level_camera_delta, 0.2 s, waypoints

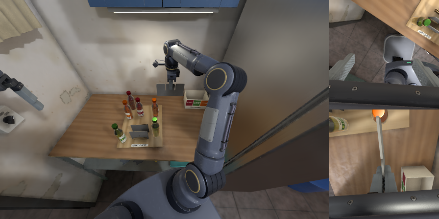R 38 416 560, 0 100 -1, 0 1 100, 2. L -425 233 198, 0 100 0, 91 0 42, 110. Base. Head -25 48. Camera 706, 0 75 67, 100 0 0

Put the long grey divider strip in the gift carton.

R544501523501501500498 L500500500500500500500 B500500500
